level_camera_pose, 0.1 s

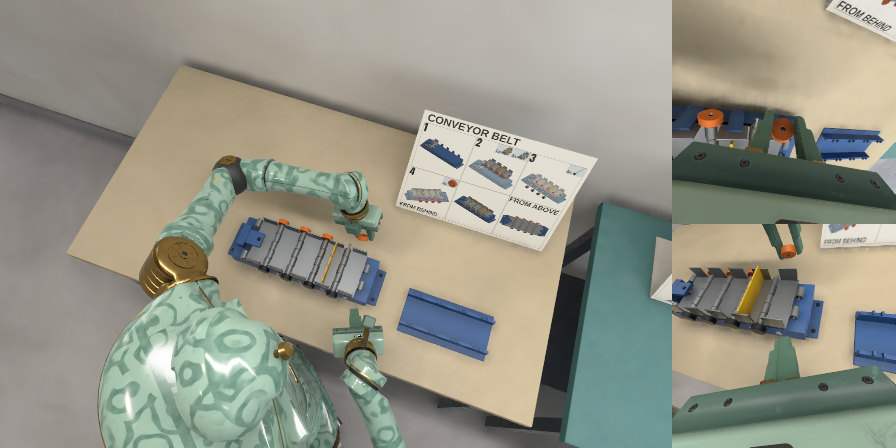R 41 1114 218, -5 66 75, 100 1 6, 0. L 71 1124 429, 22 97 -13, 92 -25 -31, 28. Base. Camera 1219, 0 93 38, 100 0 0
R510779304495566575600501506000 L518781357522597487592475469028 B500500500

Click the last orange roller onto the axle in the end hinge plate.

R499785308483567572598502520000 L518781357523596487592474470000
